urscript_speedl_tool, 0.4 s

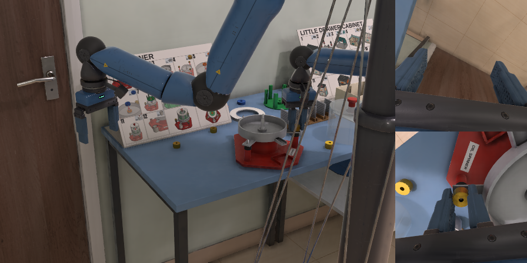R 312 662 1486, 0 100 0, -99 0 -17, 22. L -269 572 1250, 0 100 0, -65 0 -76, 94. Base. Camera 749, 0 42 91, 100 1 0

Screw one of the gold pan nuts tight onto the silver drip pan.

speedl(in_tool([0.001, 0.001, 0.000, 0.01, 0.00, 2.14]), a=5) # right
rq_move(255) # right
speedl(in_tool([0.000, 0.000, 0.000, 0.00, 0.00, 0.00]), a=5) # left
rq_move(0) # left
set_base([0.000, 0.000, 0.000])
